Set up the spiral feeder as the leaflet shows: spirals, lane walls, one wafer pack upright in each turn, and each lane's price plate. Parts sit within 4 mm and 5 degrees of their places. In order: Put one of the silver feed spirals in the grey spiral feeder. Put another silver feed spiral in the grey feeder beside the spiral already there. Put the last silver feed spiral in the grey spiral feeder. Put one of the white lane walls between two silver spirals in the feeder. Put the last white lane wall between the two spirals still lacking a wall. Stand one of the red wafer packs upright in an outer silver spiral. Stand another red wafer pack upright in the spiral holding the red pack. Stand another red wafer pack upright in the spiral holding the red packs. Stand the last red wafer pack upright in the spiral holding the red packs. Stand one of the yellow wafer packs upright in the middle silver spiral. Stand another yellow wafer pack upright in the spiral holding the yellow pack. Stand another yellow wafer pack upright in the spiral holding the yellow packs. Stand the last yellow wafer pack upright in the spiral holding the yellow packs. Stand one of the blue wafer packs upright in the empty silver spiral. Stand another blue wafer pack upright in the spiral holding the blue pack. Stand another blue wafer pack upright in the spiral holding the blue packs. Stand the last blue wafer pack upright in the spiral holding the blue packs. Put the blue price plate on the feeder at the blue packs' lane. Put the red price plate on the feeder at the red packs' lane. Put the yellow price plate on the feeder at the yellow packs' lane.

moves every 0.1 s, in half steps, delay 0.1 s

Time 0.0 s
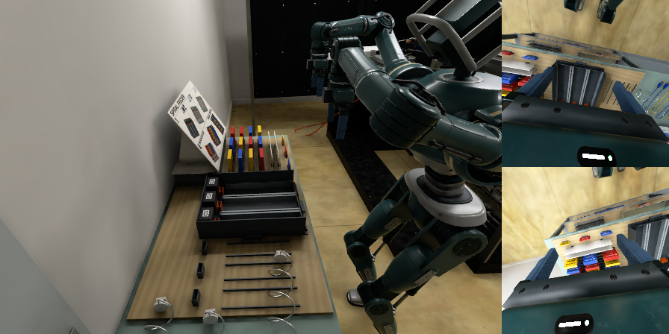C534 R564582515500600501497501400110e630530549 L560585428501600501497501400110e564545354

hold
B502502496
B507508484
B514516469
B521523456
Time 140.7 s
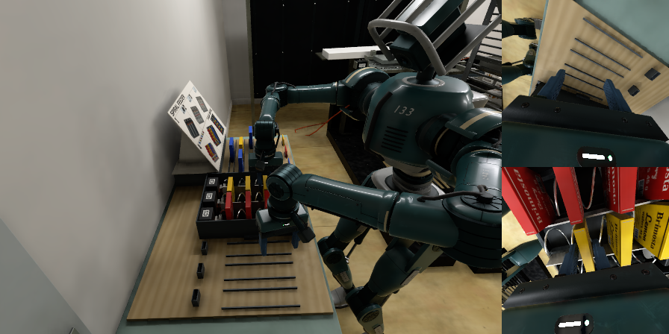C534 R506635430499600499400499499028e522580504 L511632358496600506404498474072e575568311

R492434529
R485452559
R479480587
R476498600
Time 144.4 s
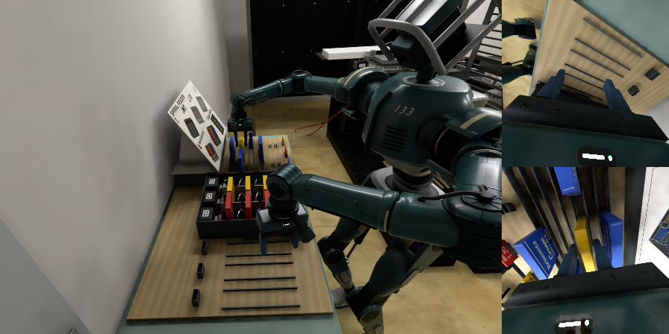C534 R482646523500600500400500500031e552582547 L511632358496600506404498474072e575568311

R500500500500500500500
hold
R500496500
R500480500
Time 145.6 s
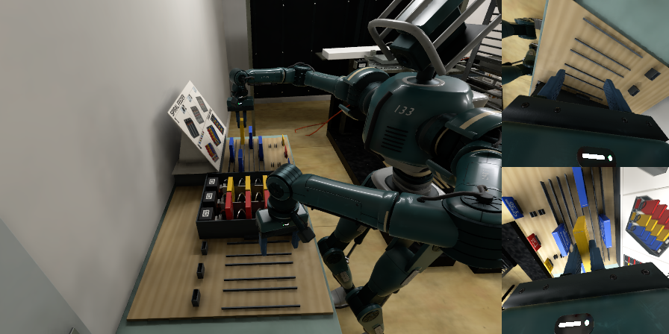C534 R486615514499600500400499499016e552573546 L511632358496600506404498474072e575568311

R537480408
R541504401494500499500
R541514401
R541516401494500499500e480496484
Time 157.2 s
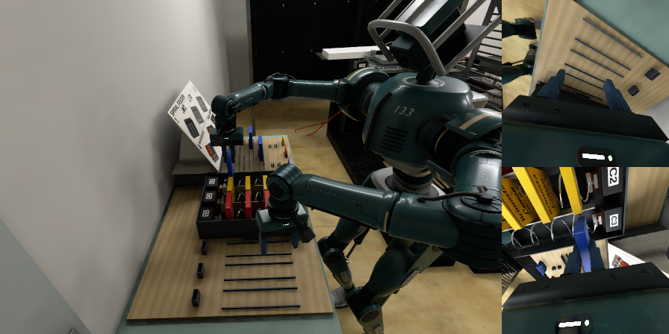C534 R475623451499600510400499500016e522574504 L511632358496600506404498474072e575569311

R502522499499498498500
R502514499
R500508493
R500504488
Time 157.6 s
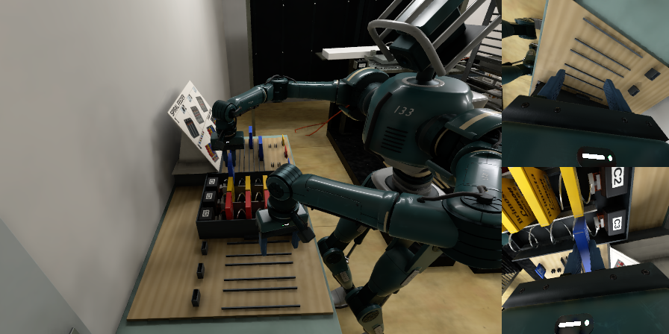C534 R475627451500600509400500499016e522575503 L511632358496600506404498474072e575569311

R499504491497500499500
R500510500494500502500
R500520507489500502500
R501530509486500500500
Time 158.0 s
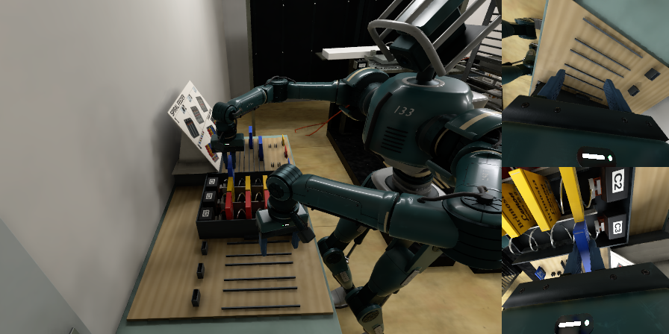C534 R475629450499600505400499499016e523577505 L511632358496600506404498474072e575569311

R500538507487500499500
R500540507
R500532504497500499500
R501522502
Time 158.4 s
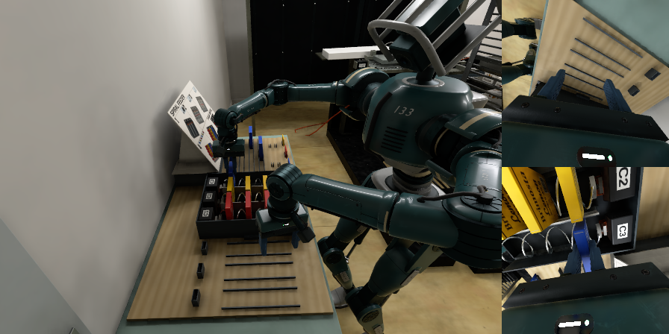C534 R475637451500600499400500499016e524581508 L511632358496600506404498474072e575569311

R500512500
hold
hold
R500502500500500500515
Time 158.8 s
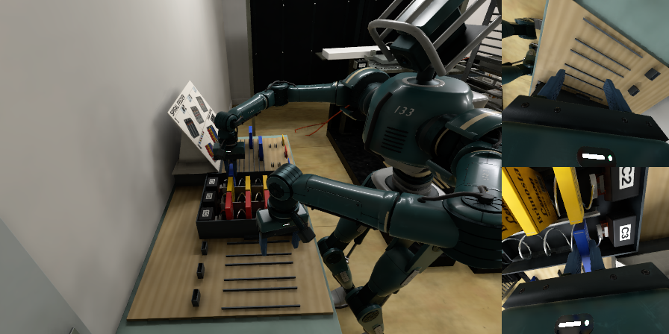C534 R475638451500600499400500499016e524582508 L511632358496600506404498474072e575569311

R500502500500500500512
hold
hold
R500488500
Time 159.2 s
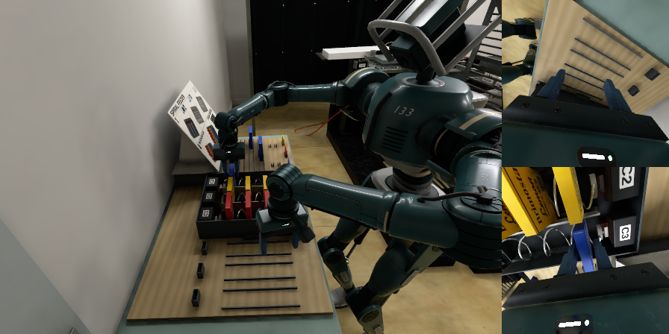C534 R475638451500600499400500499028e524582508 L511632358496600506404498474072e575569311

R500466500
R502446511
R505434530
R510446557
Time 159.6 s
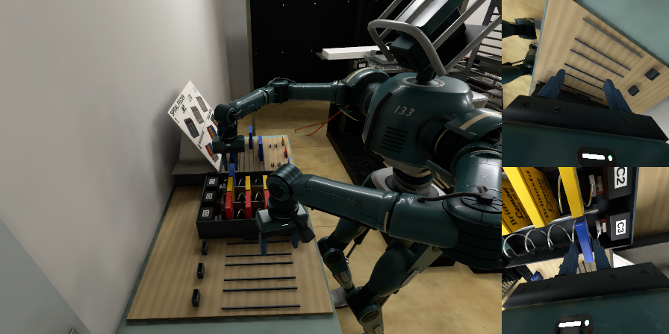C534 R475628454500600499400500499028e525578511 L511633358496600506404498474072e575569311

R517472586
R520494606
R521500612e550496582
R520500610500502500504e556496574
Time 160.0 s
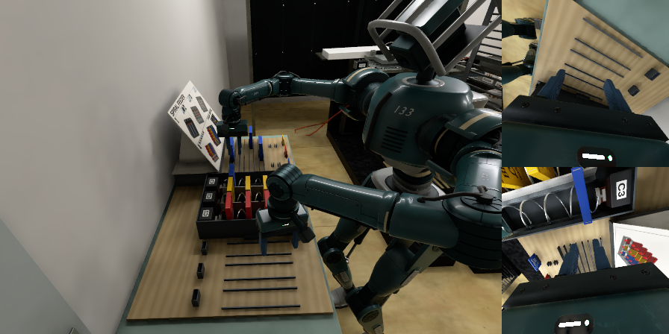C534 R479625475500600499400500499028e533576527 L511632358496600506404498474072e575568311

R521500608e553498566
R522502609502500499500e557500561
R520500610502500499497
R520500610
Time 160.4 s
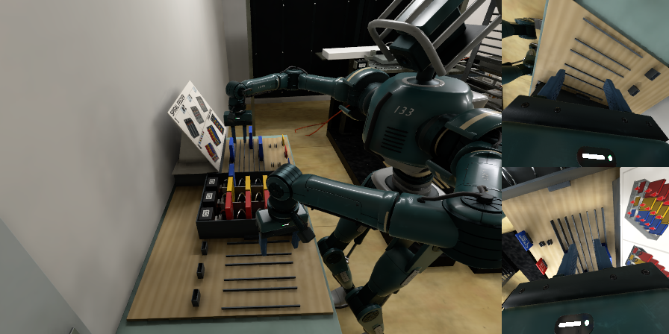C534 R483625499499600499400499500031e546576541 L511632358496600506404498474072e575569311

R522500609
R522500609
R520500610
R520500610
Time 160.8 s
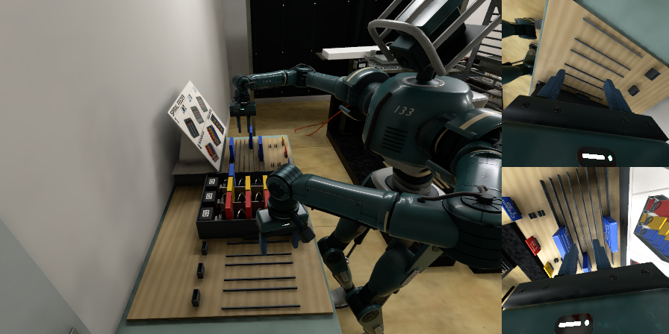C534 R488625523499600499400499500029e558576550 L511632358496600506404498474072e575569311

R520500610502500499500
R520502610502500499505
R520506606
R516518585
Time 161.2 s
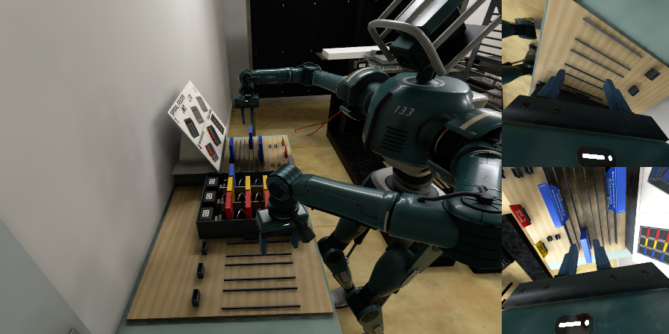C534 R492626547500600499400500500034e566577554 L511632358496600506404498474072e575569311

R510534550503502501497
R504534521
hold
R500504500
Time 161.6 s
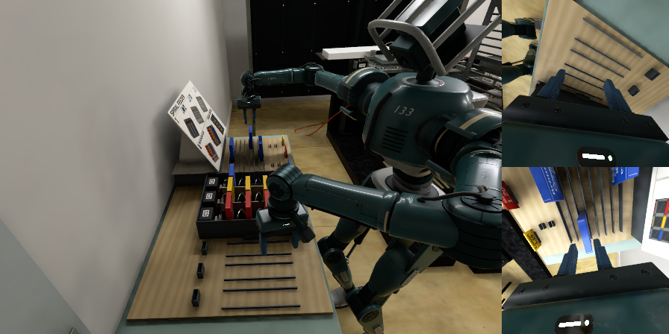C534 R493631553500600500400500501031e568577555 L511632358496600506404498474072e575569311

hold
hold
hold
R499516498499498498500
R499536498
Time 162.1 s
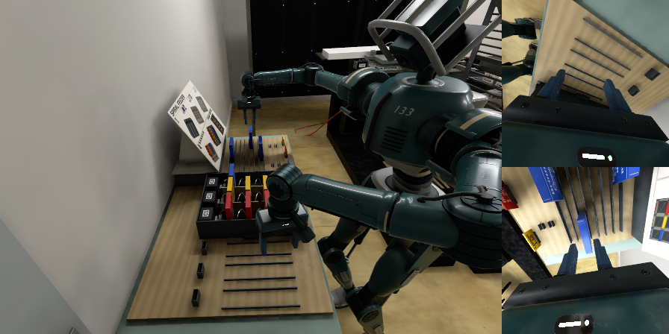C534 R493633553500600500400500500031e568577555 L511632358496600506404498474072e575569311

R499548498
R499552498
R499546498
R502538499
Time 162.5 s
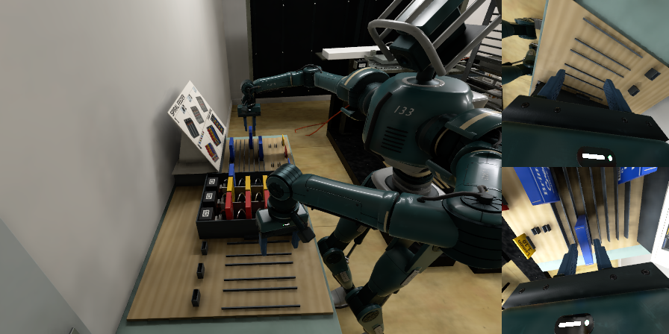C534 R493643553501600500400501500031e567579555 L511632358496600506404498474072e575569311

R502522499
hold
R500500500
hold
R500500500500500500482
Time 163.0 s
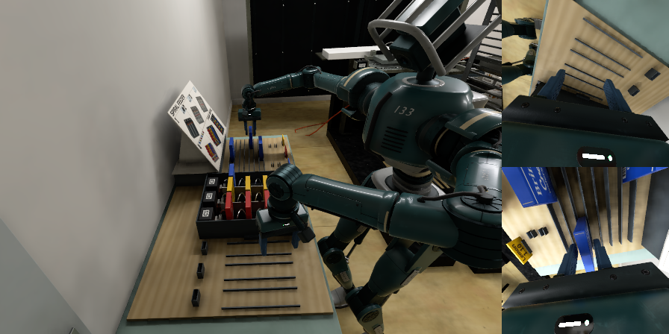C534 R493646553500600500400500500031e567579555 L511632358496600506404498474072e575569311

hold
hold
hold
R500496500
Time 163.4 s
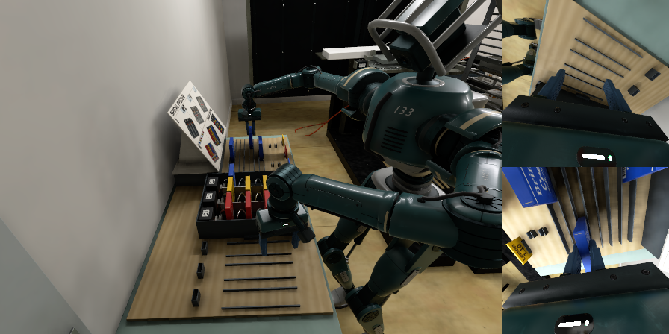C534 R493646553500600500400500500016e567579555 L511632358496600506404498474072e575569311

R500478500
R499458498500500500496
R498438485
R498426466
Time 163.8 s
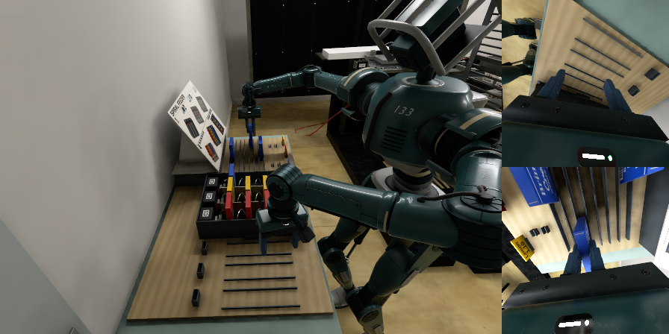C534 R493638552500600500400500500016e567578555 L511632358496600506404498474072e575569311

R497428438
R495440418498500501500
R495450406e480488491 Le501500502
R496458401
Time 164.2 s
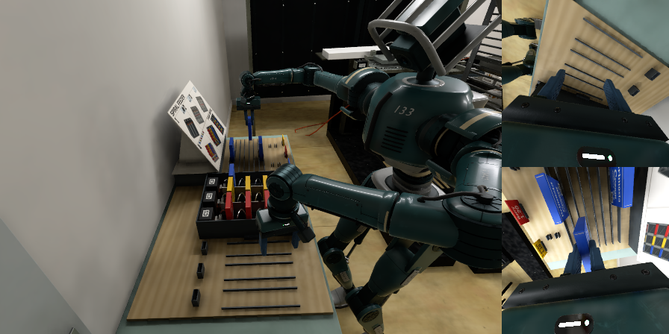C534 R492626538500600500400500500016e565576554 L511633358496600506404498474072e575569311

R496472396497500499500
R498486392494500499500
R497494391
R496498392496500500500
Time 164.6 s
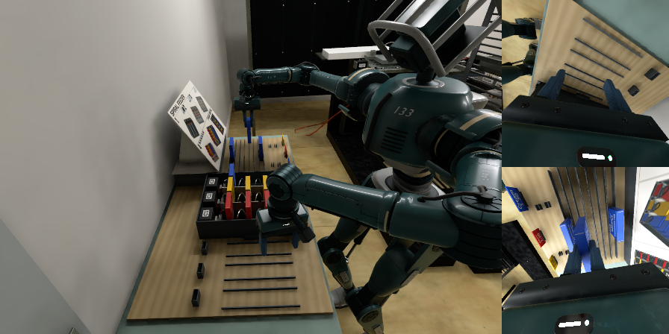C534 R492620516500600498400500500016e557575550 L511632358496600506404498474072e575569311

R494500390494500502500
R494498390493500500500
R497498391494500499500
R497498391496500500500
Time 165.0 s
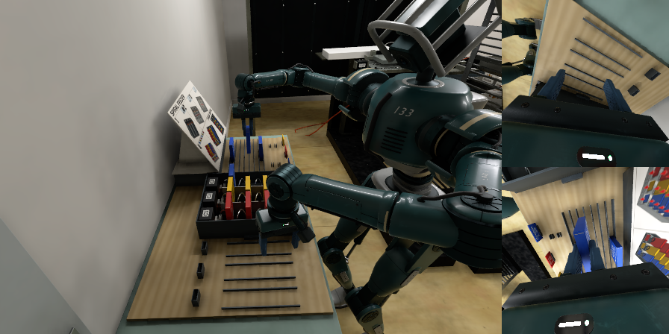C534 R491620492500600494400500500016e546575542 L511632358496600506404498474072e575569311

R497500391496500500500
R497498391496500500500e450490447
R496498396496500500500
R495498406
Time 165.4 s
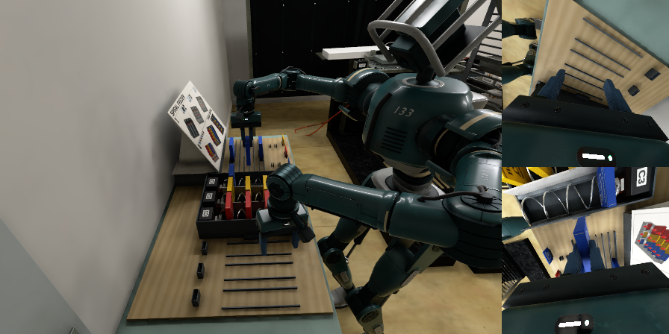C534 R491619468500600492400500500016e535574530 L511632358496600506404498474072e575568311

R498502421
R498502440498500501500
R500506467
R500510488
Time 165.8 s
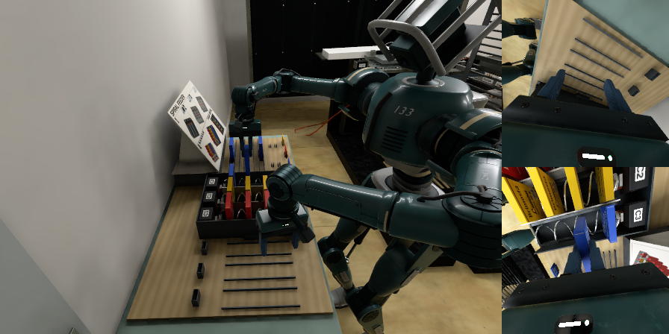C534 R490620453500600491400500500016e529574521 L511633358496600506404498474072e575568311

hold
hold
R500500500
hold
hold
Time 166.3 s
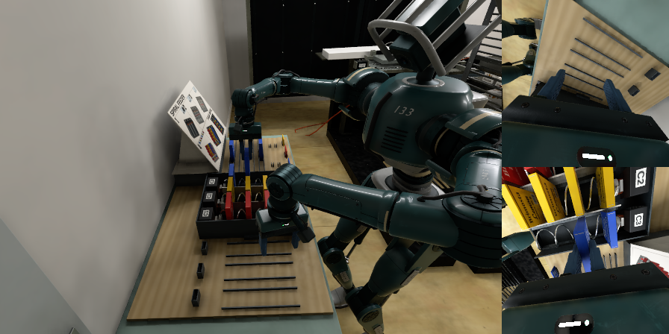C534 R490621452499600490400499500016e529575521 L511632358496600506404498474072e575568311

R500504500
R502508499
R502514499
R500518500
R500518500
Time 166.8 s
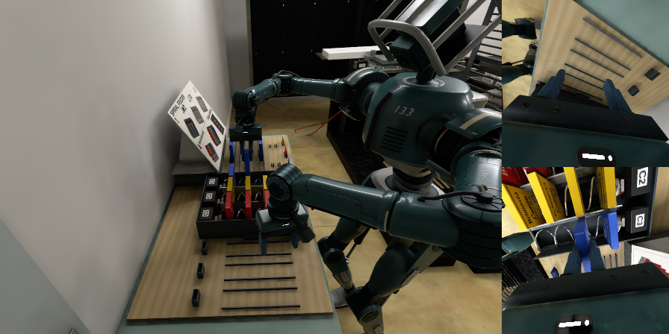C534 R490623452499600490400499500016e529576521 L511632358496600506404498474072e575568311

R500514500
R499508503
R499504506
R499504503503500501500
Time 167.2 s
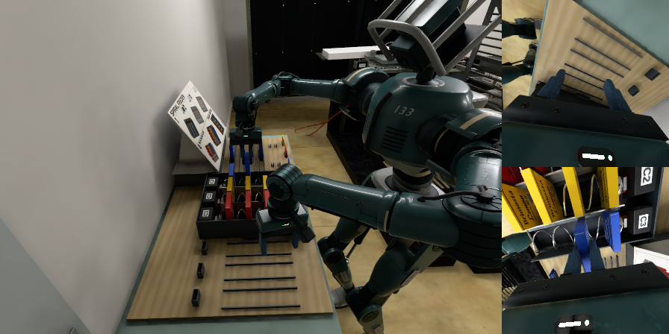C534 R490626452499600491400499500016e530577521 L511632358496600506404498474072e575568311

R502510499507500500500
R501522494509500499500
R500536493512500500500
R500542496510500501500
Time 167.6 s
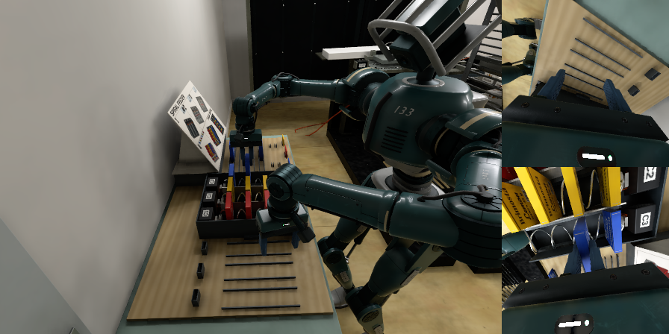C534 R490630452500600496400500500016e528578518 L511632358496600506404498474072e575568311

R501542497
R502532499502500499500
R500522500
R500512500
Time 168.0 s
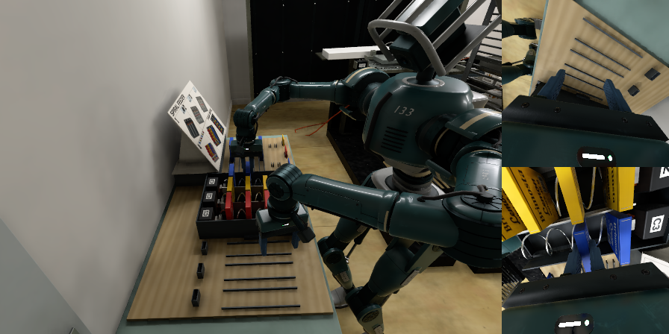C534 R490638451500600500400500500016e527581517 L511632358496600506404498474072e575568311

hold
R500502500
hold
R500502500500500500515
R500502500500500500512
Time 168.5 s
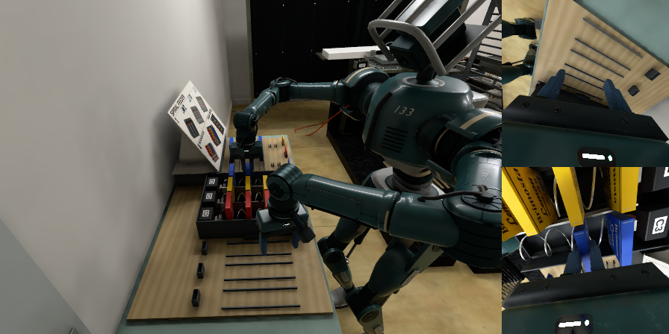C534 R490638451500600500400500500016e527581516 L511632358496600506404498474072e575568311

hold
hold
R500496500
R500480500
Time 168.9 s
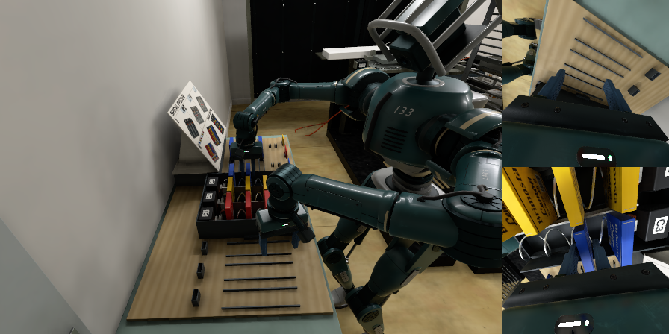C534 R490639451500600500400500500028e527581516 L511632358496600506404498474072e575568311

R499460503
R502440515
R507434533
R512456564
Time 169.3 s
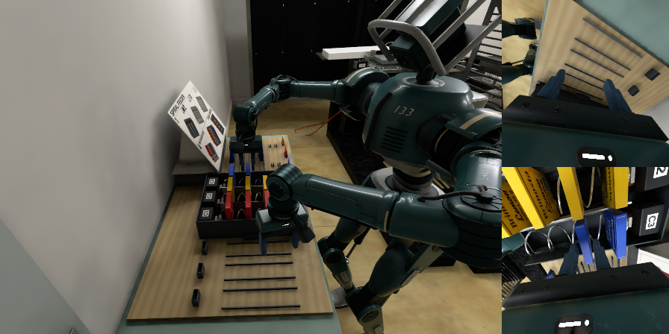C534 R491629454500600500400500500028e529577520 L511633358496600506404498474072e575568311

R519484590500500500504
R521500605
R521502605
R520500603e566496567
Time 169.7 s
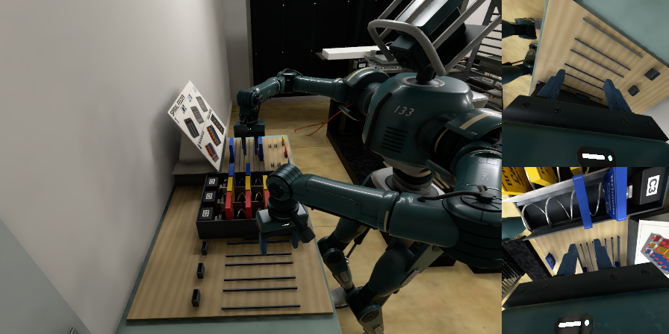C534 R494625473499600500400499500032e540576536 L511632358496600506404498474072e575568311

R520500603e566496560
R521500605e570498555
R523500604e570502551
R522498602500500500503e570500543
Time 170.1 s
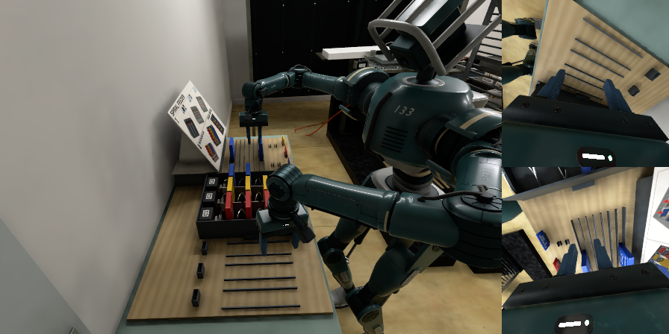C534 R499625496499600499400499500032e555576548 L511633358496600506404498474072e575568311

R520500603
R521508600502500499496
R518514593
R512526561
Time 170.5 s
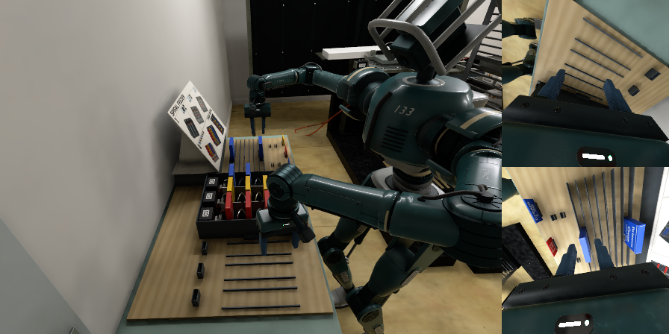C534 R504627520500600500400500500031e569576556 L511632358496600506404498474072e575568311

R506534529
R501526509
R499510503
hold
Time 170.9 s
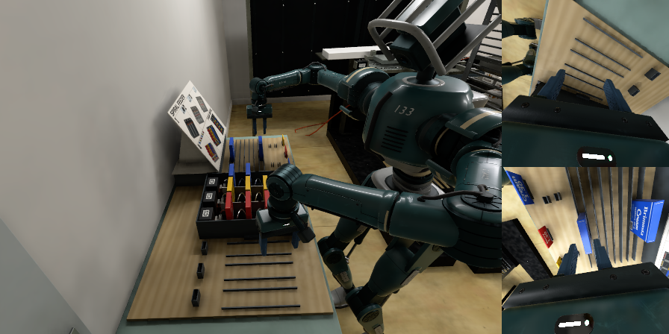C534 R504632524500600500400500500031e572577557 L511633358496600506404498474072e575568311

hold
hold
R499516498
R499532498499502498500
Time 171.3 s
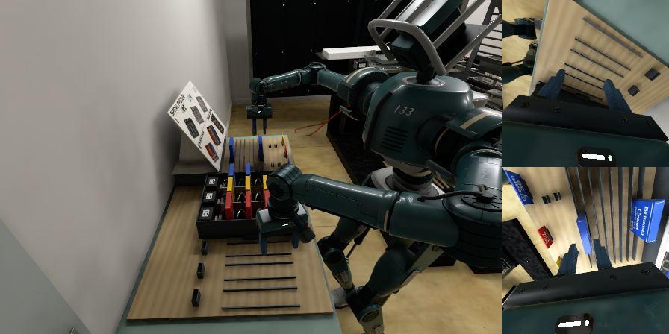C534 R504633523500600500400500500031e571577557 L511632358496600506404498474072e575568311

R500546500
R500550500
R500546500
R502536499
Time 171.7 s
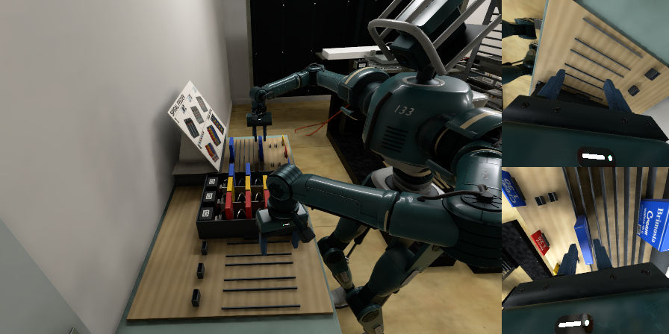C534 R504644523501600500400501501031e570578556 L511632358496600506404498474072e575568311

R502520499
R500508500
hold
hold
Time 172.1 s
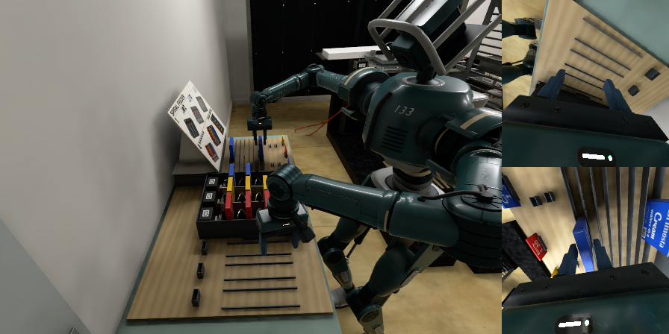C534 R504646523501600500400501501031e570578556 L511632358496600506404498474072e575568311

R500498500500500500482
hold
hold
hold
R500498500
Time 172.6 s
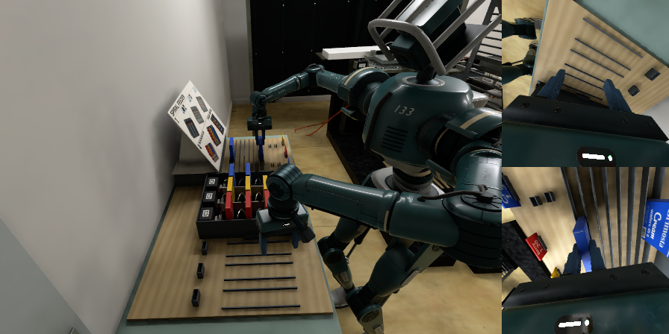C534 R504645523501600500400501501016e570578556 L511632358496600506404498474072e575568311

R500482500
R499460498500500500496
R500440488
R501430471
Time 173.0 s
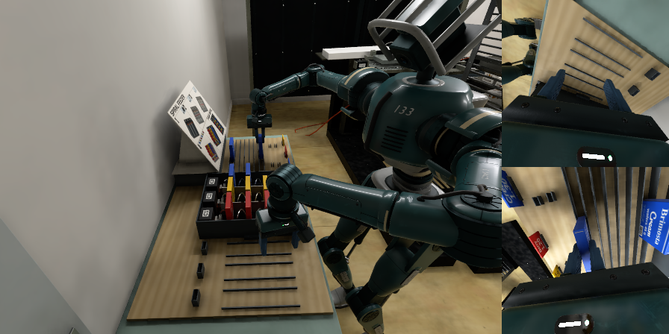C534 R504640523500600500400500501016e571577556 L511632358496600506404498474072e575568311

R501434445
R500444422
R500452410500500500500
R500458406498500501500e449488475 Le500502500
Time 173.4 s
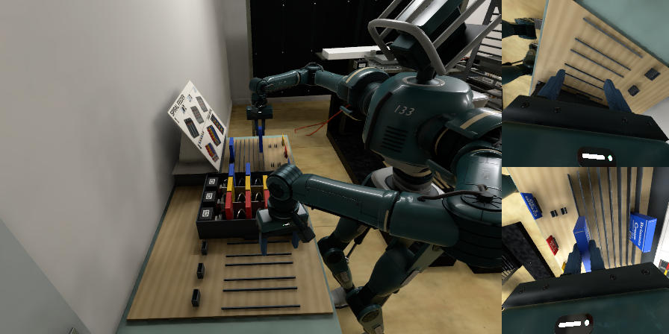C534 R505626510500600500400500501016e563577553 L511632358496600506404498474072e575568311

R500470403496500500500
R501480400496500500500
R501492397493498500500
R503496396491498501500
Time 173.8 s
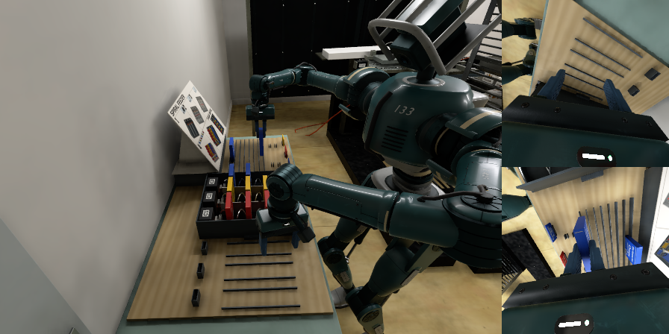C534 R505620486500600497400500500016e551575546 L511632358496600506404498474072e575568311

R502498395491500501500e445492454
R501498397493500500500
R500498403494500499500
R501500412496500500500
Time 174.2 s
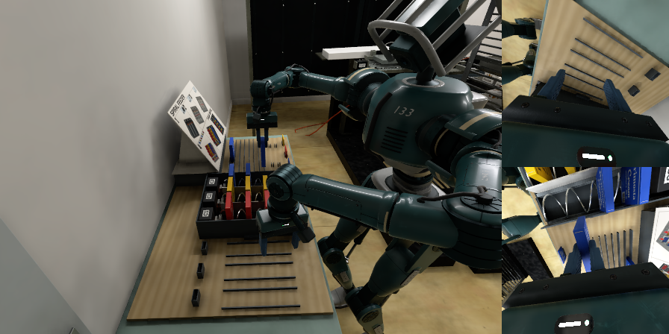C534 R506620466500600492400500500016e539574535 L511633358496600506404498474072e575569311

R501502431
R500502448
R501506471
R501510490
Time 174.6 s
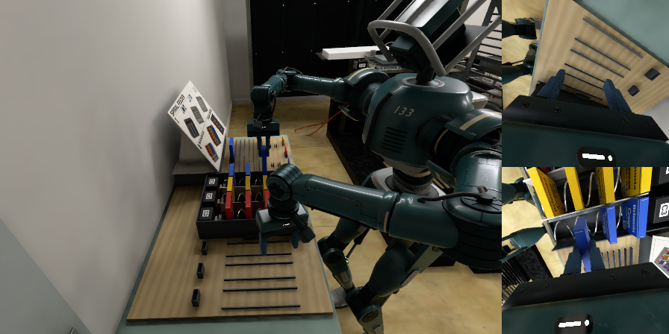C534 R506620453500600491400500500016e533574527 L511632358496600506404498474072e575569311

hold
R500502500
hold
hold
hold
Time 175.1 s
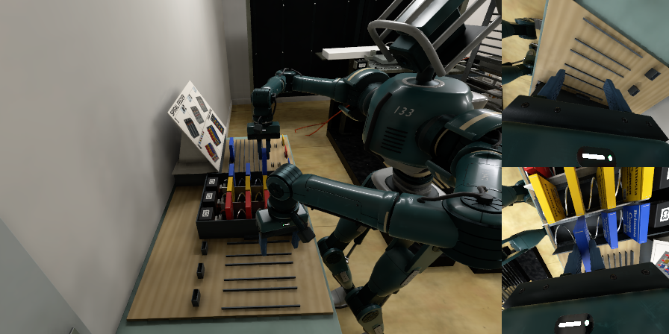C534 R506622452500600491400500500016e533574527 L511632358496600506404498474072e575569311

R501510502
R499520503
R499522503
R498514501
